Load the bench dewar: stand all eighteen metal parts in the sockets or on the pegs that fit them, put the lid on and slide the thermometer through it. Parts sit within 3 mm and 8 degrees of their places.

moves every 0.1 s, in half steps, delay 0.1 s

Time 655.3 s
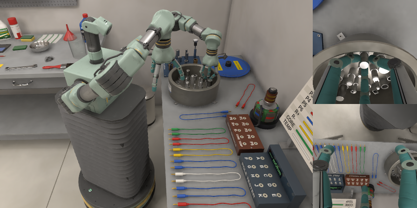C538 R505634464499600500545500589142t500418647i571541647m429541647e464600413 L574689552500600500571500430022t500518646i517490646m484490646e525622602

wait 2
L498488499
L496476499
L498458499t500501500
L495442502t500502500i501500500m499500500
L485430518
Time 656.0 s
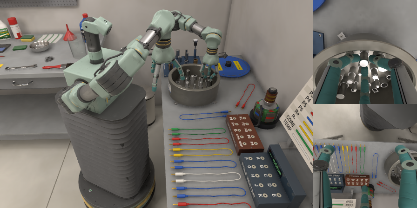C538 R505634464499600500545500589142t500418647i571541647m429541647e464600413 L574687552500600500571500430024t500519646i518490646m483490646e524621601

L472426536t500502500m498499500e471482528
L452442561t500502501
L439462580t500504501i503498500m497498501
L427482593
L422492597
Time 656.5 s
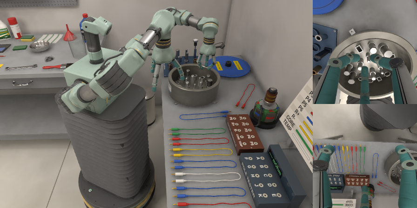C538 R505634464499600500545500589142t500418647i571541647m429541647e464600413 L568675560500600500571500430029t500522646i519489646m481489646e517618609

L421498599
L424498596m499500500e438574582
L434498582
L443498568
L451498557e472572535
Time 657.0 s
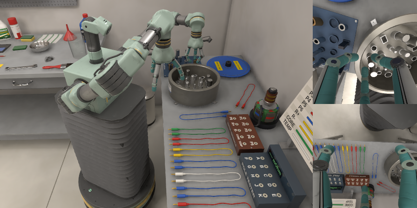C538 R505634464499600500545500589142t500418647i571541647m429541647e464600413 L554674579501600499571499430034t500525647i522488646m479488647e504631626

L456498550
L463498542
L470496534
L475496527
L476496525
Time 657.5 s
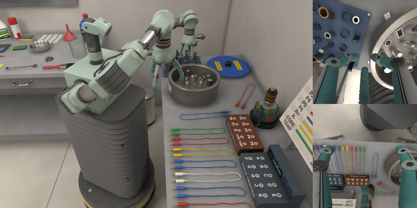C538 R505634464499600500545500589142t500418647i571541647m429541647e463600413 L546674588500600499571499430034t500525647i522488646m479488647e499644632

L478496526
L478498526e466482517
L478498526
L476498525
L467498539
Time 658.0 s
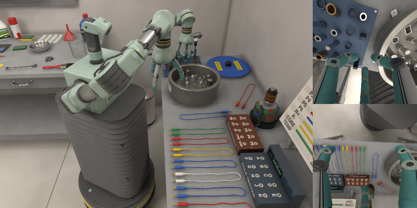C538 R505634464499600500545500589142t500418647i571541647m429541647e464600413 L543674593500600500571500430034t500525647i522488646m479488647e494644635

L451498563
L437496585
L425496598
L423502599
L424512596
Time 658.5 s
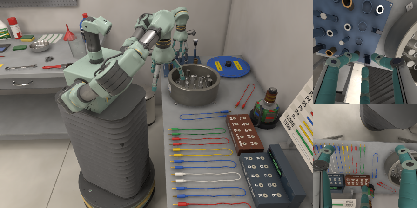C538 R505634464499600500545500589142t500418647i571541647m429541647e464600413 L534674606500600500571500430034t500525647i522488646m479488647e476637640

L433532584
L445552569
L461566547
L477572528e468538507
L489566513
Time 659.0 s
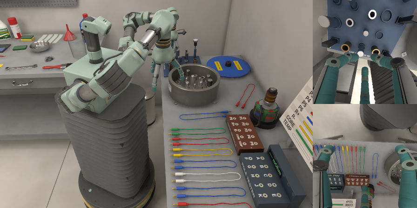C538 R505634464499600500545500589142t500418647i571541647m429541647e464600413 L521681622500600500571500430034t500525647i522488646m479488647e456636643

L494558504
L497542501
L498530499
L498518499
hold
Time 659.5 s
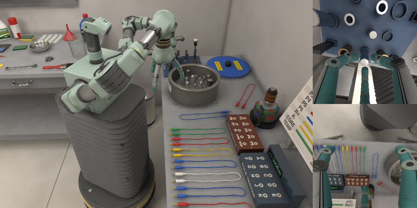C538 R505634464499600500545500589142t500418647i571541647m429541647e464600413 L520692624500600500571500430034t500525647i522488646m479488647e453642644

hold
hold
Lt500499500m501500500
Lt500495500i492504500m505503500
Lt500495500i491505500
Lt500495500i496502500m505503500
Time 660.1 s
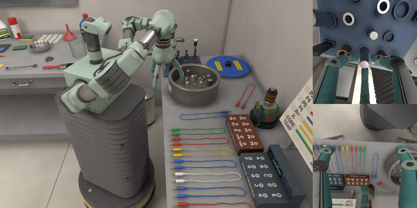C538 R505634464499600500545500589142t500418647i571541647m429541647e464600413 L520694624500600500571500430031t500523647i520488647m480488647e453643644

Lt500495500m505503500
Lt500499499i498501499m502501499
Lt500493496i488507494m510506494
Lt500485492i478513487m519511488
Lt500479488i473516481m525514482
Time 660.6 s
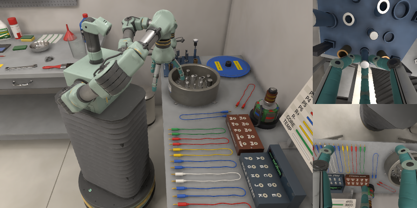C538 R505634464499600500545500589142t500418647i571541647m429541647e464600413 L520694624500600500571500430019t500518646i515491646m485492646e453643644

L496488499t500479488i473516481m526514482
L497478497t500479488i473516480m526514481
L496462499t500478488
L496446499i472517479m527515481
L496424499t500478487i472518478m527515480e506470496
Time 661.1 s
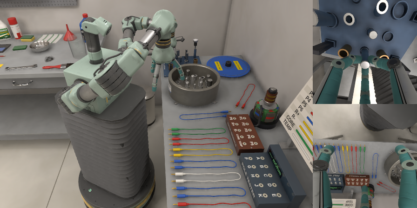C538 R505634464499600500545500589142t500418647i571541647m429541647e464600413 L520692624500600500571500430016t500516645i513492646m486493645e453642644

L496404499t500477487i471519477m529516479
L499390491
L502382482
L510390455e540446485
L517408425
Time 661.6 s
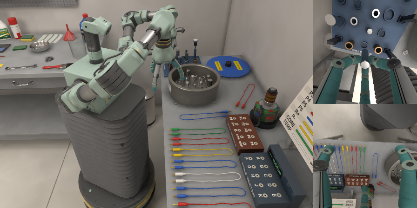C538 R505634464499600500545500589142t500418647i571541647m429541647e464600413 L520675623500600500571500430015t500516645i513492646m487493645e455633642

L523438398
L526466384
L526484377
L526494377
L525496381e612514475
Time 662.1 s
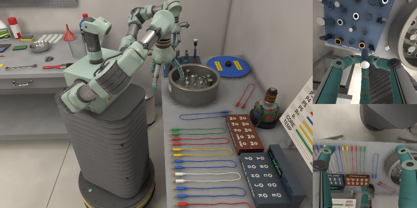C538 R505634464499600500546500589142t500418647i571541647m429541647e464600413 L525663605500600501571501430015t500516645i513492646m487493645e469628639

L524498388
L524500394e594496464
L525500398e575470459
L524498400t500477486i471519476m528515479e558444453
L524494396
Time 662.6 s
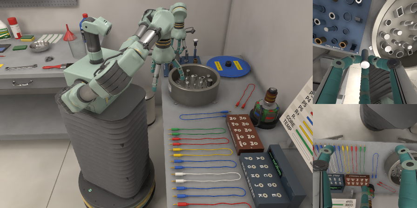C538 R505634464499600500545500589142t500418647i571541647m429541647e464600413 L531663583500600501571501430015t500516645i513492646m487493645e489628633

L524490388
L525492379
L528492372
L529496370
L528496372
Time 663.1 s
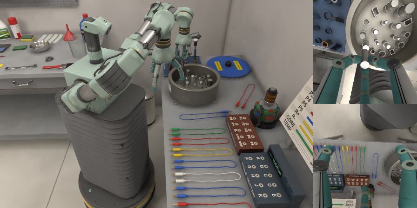C538 R505634464499600500545500589142t500418647i571541647m429541647e464600413 L536662563499600501571501430015t500516645i513492646m487493645e501613620

L529498374
L529498374e564462396
L527506382
L522522393
L518542417
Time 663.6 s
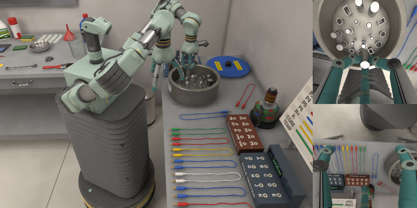C538 R505634464499600500546500589142t500418647i571541647m429541647e464600413 L543663536499600501571501430015t500516645i513492646m487493645e513602599

L511558442
L506564466i471520476m527515480
L500558483e531530486
L499546491
L498534495
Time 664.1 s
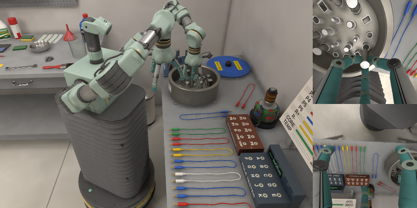C538 R505634464499600500545500589142t500418647i571541647m429541647e464600413 L545672525499600501571501430015t500516645i513492646m487493645e521604589

L499522497
hold
hold
hold
hold
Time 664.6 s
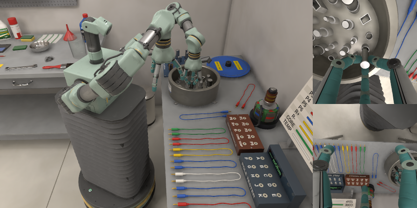C538 R505634464499600500545500589142t500418647i571541647m429541647e464600413 L546679524500600500571500430015t500516645i513492646m487493645e523607589

L496498499
L497502497499500497500i471521475m527514480
L497506497
L499508497
L499508497501500498500
L498508499
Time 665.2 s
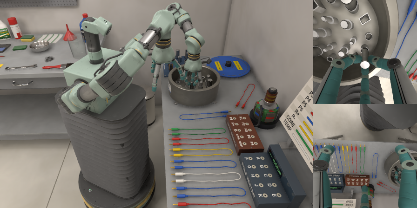C538 R505634464499600500545500589142t500418647i571541647m429541647e464600413 L546680524501600499571499430015t500516645i513492646m487493645e524607589

L498508499
L498508499
L498508499
L496508499
L496512499
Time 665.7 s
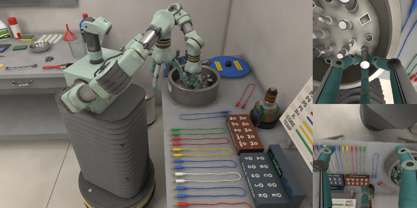C538 R505634464499600500545500589142t500418647i571541647m429541647e464600413 L546683524501600500571499430015t500516645i513492646m487493645e524608589

L496514499
L496516499
L496516499
L496514499
L498512499i471521474m526514481
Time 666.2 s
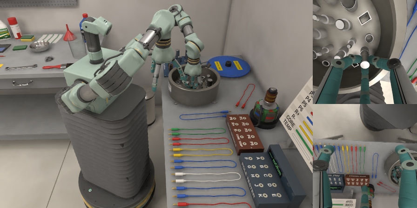C538 R505634464499600500545500589142t500418647i571541647m429541647e464600413 L546687523501600500571499430015t500516645i514492646m487493645e525610589

L498508499
L498506499
hold
L498500499
hold
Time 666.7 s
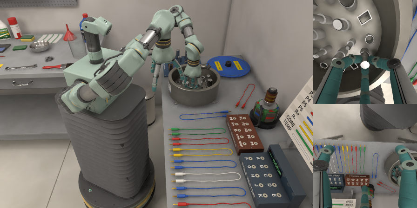C538 R505634464499600500545500589142t500418647i571541647m429541647e464600413 L546689524501600500571499430015t500516645i513493646m487493645e526611589

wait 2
L498498499t500482491i476517482m520511487
Lt500494497i491506495m507504496
Lt500501500i501500500m499500500
Lt500502500i502499500m499499500
Lt500503500i502499500m498498500
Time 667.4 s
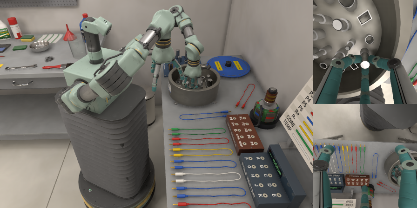C538 R505634464499600500545500589142t500418647i571541647m429541647e464600413 L546689524501600500571499430018t500518646i514492646m486493645e526611589

Li502499500m498499500
hold
Lt500500499
Lt500499500
hold
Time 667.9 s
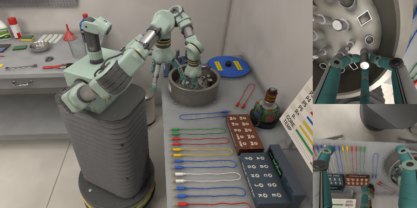C538 R505634464499600500545500589142t500418647i571541647m429541647e464600413 L546689524501600500571499430023t500520646i517490646m483491646e526611589

hold
L496488499
L496476499
L498458499
L499444504t500502500i502499500m498499500
L497430520m498498500e476478519
L493426542t500503501m498498501
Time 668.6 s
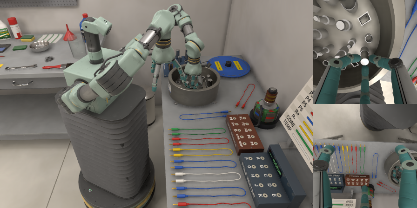C538 R505634464499600500545500589142t500418647i571541647m429541647e464600413 L546684524501600500571499430024t500520646i518490646m483491646e525608589

L491438576500496500500i501499500
L490458603500492500500m499499501
L486478619500488500500
L483490626502484501500e447546602
L483496626502480501500
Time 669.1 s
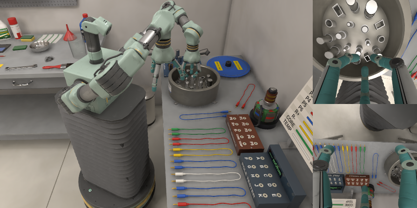C538 R505634464499600500545500589142t500418647i571541647m429541647e464600413 L545674536501600499573499432029t500523647i519489646m481489647e516608603

L483496626502476501500
L483496626502474501500
L484496624502474501500
L484498618502474501500e450580571
L487498610502474501500e461590560
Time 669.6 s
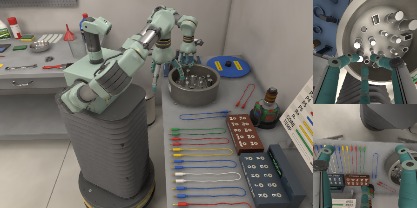C538 R505634464499600500545500589142t500418647i571541647m429541647e464600413 L542673563501600499583499444029t500523647i519489646m480489647e503621623

L489500598502476501500
L490500586502480501500
L489500575504484501500e464532527
L489500571504486501500e452498525
L487498582504482501500
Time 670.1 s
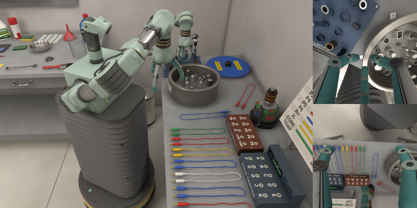C538 R505634464499600500545500589142t500418647i571541647m429541647e464600413 L540674581501600498590499457029t500523647i519489646m480489647e496638633

L487498600502480501500
L485498616500478500500
L486500625500480500500
L485504627500482500500
L487512623
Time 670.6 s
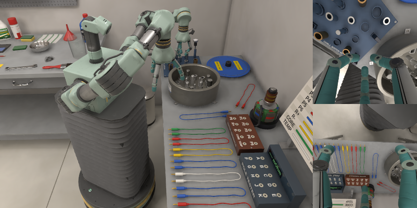C538 R505634464500600500545500589142t500418647i571541647m429541647e464600412 L538674602500600499595500470029t500523647i519489646m480489647e480631638

L487530606503492499500e449500511
L490552586
L492566557
L495572532
L495568513
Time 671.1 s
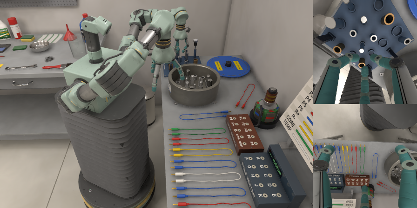C538 R505634464499600500545500589142t500418647i571541647m429541647e464600412 L536681622500600499597500475029t500523647i519488646m480489647e469631640

L495558502
L496544499
L497532497
L499518497
hold
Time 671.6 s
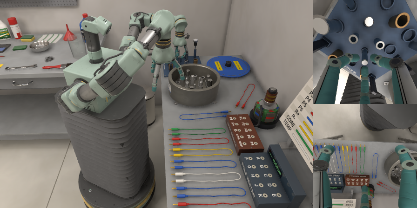C538 R505634464499600500545500589142t500418647i571541647m429541647e464600412 L536693624500600500597500475029t500523647i519488646m480489647e468635642

hold
hold
L497496501
Lt500496500i497502500m504502500
Lt500489500i491506500m510506500
Lt500493497i492505497m509505496
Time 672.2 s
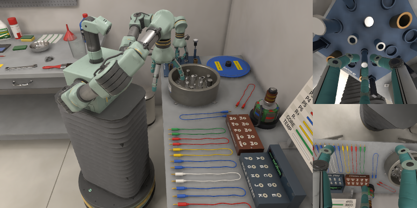C538 R505634464499600500545500589142t500418647i571541647m429541647e464600412 L536694624500600500597500475028t500522647i519489646m481489647e468635642

Lt500498500i499501500m503502499
Lt500499500i499501500m502501499
Lt500488495i486507493m514508493
Lt500479489i475514483m525514483
Lt500483490i478512485m522513485
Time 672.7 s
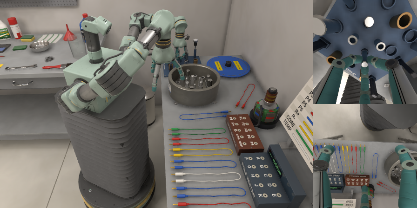C538 R505634464499600500545500589142t500418647i571541647m429541647e464600412 L536694624500600500597500475011t500513646i512493646m489494645e468635642

hold
L496486499t500483491i478512485m522513485
L496474499t500483490i477513484m522513484e504500500
L496456499m523514484
L496438500t500482490i476513483m524514483
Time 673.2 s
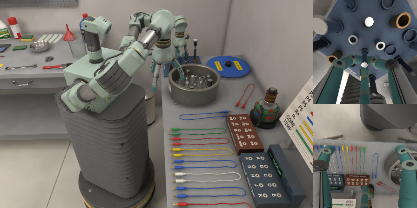C538 R505634464499600500545500589142t500418647i571541647m429541647e464600412 L536693624500600500597500475010t500512645i512493645m490494645e468635642

L497418501t500481488i474514481m525515481
L496400500t500478486i472515478m528516478
L495388490t500477486i471516477m529516477
L494382470t500478486
L491396439e524458481
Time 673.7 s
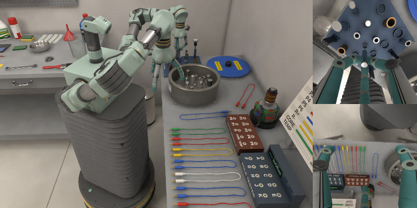C538 R505634464499600500545500589142t500418647i571541647m429541647e464600412 L536676624500600500597500475010t500512645i512494645m490494645e468629640

L488416410
L485450386
L482474374
L484490370
L486494369e578522484
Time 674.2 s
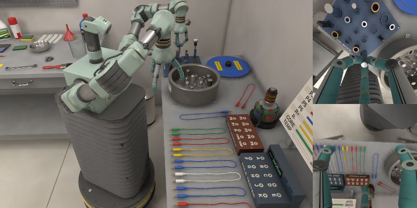C538 R505634464499600500545500589142t500418647i571541647m429541647e464600413 L534663605500600501597500475010t500512645i512494645m490494645e473623637

L486494369
L485494367
L485496369497500501500
L486498371
L484500370
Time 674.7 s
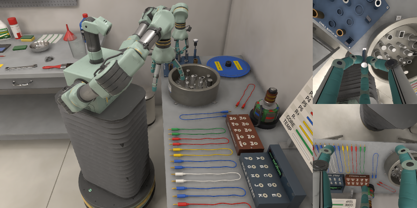C538 R505634464499600500545500589142t500418647i571541647m429541647e464600413 L532662579500600501597500475009t500512645i512494645m490494645e489624632

L483504372
L484518381
L487536397
L489554426
L494564453
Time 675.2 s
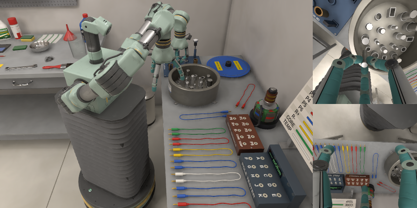C538 R505634464499600500545500589142t500418647i571541647m429541647e464600413 L530666556500600501597500475009t500512645i512494645m490494645e501614621

L496564477
L496556492e523532500
L496542499
L498530499i470515477
L498516499
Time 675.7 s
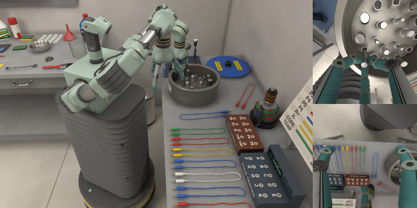C538 R505634464499600500545500589142t500418647i571541647m429541647e464600413 L529678552500600500597500475009t500512645i512494645m490494645e507617618

hold
hold
hold
Lt500479487m528517476
hold
L496498499
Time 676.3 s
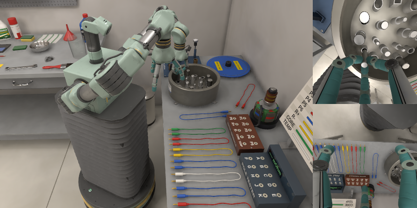C538 R505634464499600500545500589142t500418647i571541647m429541647e464600413 L529680552500600500597500475009t500512645i512493645m490494645e507619619

L496500499
L496504499502500501500
L496504499
L496506499
L496504499
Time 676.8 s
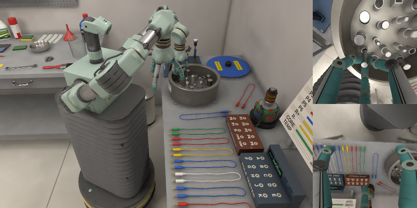C538 R505634464499600500545500589142t500418647i571541647m429541647e464600413 L529681552500600500597501475009t500512645i512494645m490494645e508619618

L496504499
L498504499
L498506499
L496508499
L496512499
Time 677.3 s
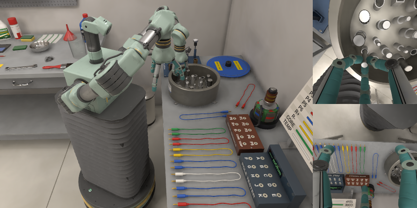C538 R505634464499600500545500589142t500418647i571541647m429541647e464600413 L529682552500600500597501475009t500512645i512494645m490494645e508619618

L496514499
L498516499
L498516499
L498514499
L498514499
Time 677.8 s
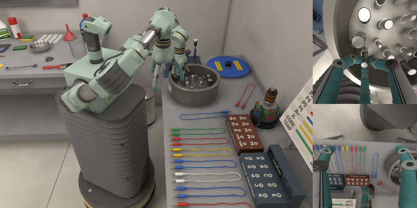C538 R505634464499600500545500589142t500418647i571541647m429541647e464600413 L529686552500600501597501475009t500512645i512494645m490494645e509621618

L498510499
L496508499
L496504499
L496502500
L496500500
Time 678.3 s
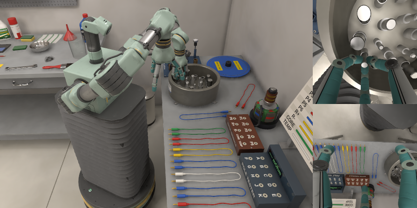C538 R505634464499600500545500589142t500418647i571541647m429541647e464600413 L529688552499600501597501475009t500512645i512494645m490494645e510622618

hold
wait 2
Lt500489494i483508490m516509489
Lt500499500i499500500m501500500
Lt500501500i501499500m499499500
Lt500502500i502499500m498499500
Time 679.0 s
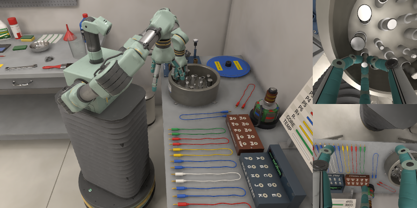C538 R505634464499600500545500589142t500418647i571541647m429541647e464600413 L529689552500600501597501475012t500513646i513493646m489493646e510622618

Lt500503499i502499499m498499499
Lt500505500i504498500m495497500
L498498499t500506501m495497501
Li503498501
Lm497499501
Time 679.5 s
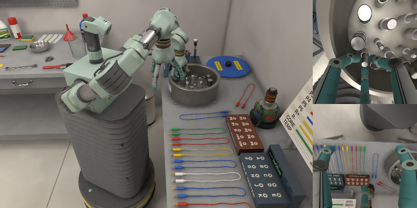C538 R505634464499600500545500589142t500418647i571541647m429541647e464600413 L529689552500600500597501475024t500520646i518490646m483490646e510622618

hold
Lt500501500
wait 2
L496488499
L498476499
L497458501
L498444506
